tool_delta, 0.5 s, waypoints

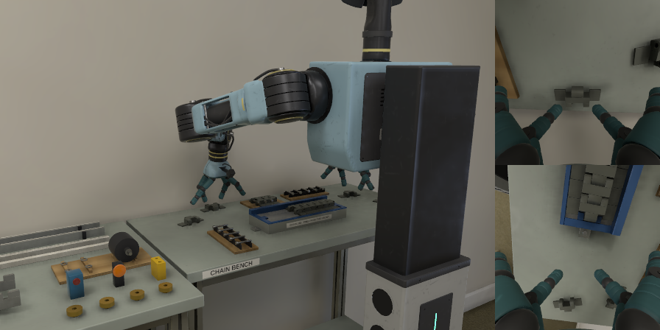R 329 393 1487, -5 100 -5, -68 0 74, 112, tips 19 -92 115, 19 92 115, -19 32 131, -19 -29 132. L -99 442 1487, -6 99 10, -83 0 -56, 112, tips 19 92 115, 19 -91 115, -19 -30 131, -19 30 132. Base. Camera 483, 0 22 98, 100 -1 0

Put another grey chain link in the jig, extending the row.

R380474516501494487500t500500499i500500500m500500500r500500500 Lt500500500i500500500m500500500r500500500 B500500500
